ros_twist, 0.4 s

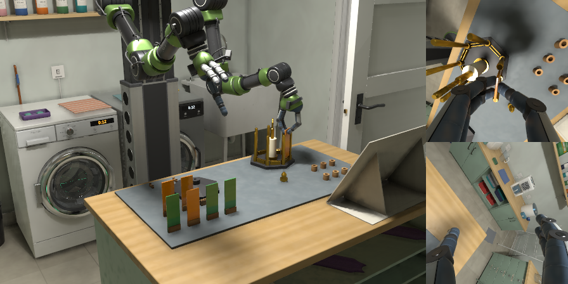R 845 -225 1294, 80 -4 -59, 53 -42 74, 126, tips 0 -75 146, 12 74 147, -12 74 147. L 506 316 1012, -11 -4 -99, 90 43 -12, 0, tips 0 8 144, 12 -7 146, -12 -8 146. Base. Camera 1845 -883 1573, -80 50 -32, 54 84 -2

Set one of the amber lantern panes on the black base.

right_twist: {linear: {x: 0.000, y: 0.000, z: 0.000}, angular: {x: 0.00, y: 0.00, z: 0.00}}
right_gripper: {position: 0.126}
right_thumb: {thumb_x: 0.000, thumb_y: 0.000, thumb_z: 0.000}
right_index: {index_x: 0.000, index_y: 0.000, index_z: 0.000}
right_middle: {middle_x: 0.000, middle_y: 0.000, middle_z: 0.000}
left_twist: {linear: {x: 0.001, y: -0.001, z: -0.013}, angular: {x: 0.00, y: 0.00, z: 0.00}}
left_gripper: {position: 0.000}
left_thumb: {thumb_x: 0.000, thumb_y: 0.000, thumb_z: 0.000}
left_index: {index_x: 0.000, index_y: 0.000, index_z: 0.000}
left_middle: {middle_x: 0.000, middle_y: 0.000, middle_z: 0.000}
cmd_vel: {linear: {x: 0.000, y: 0.000}, angular: {z: 0.000}}
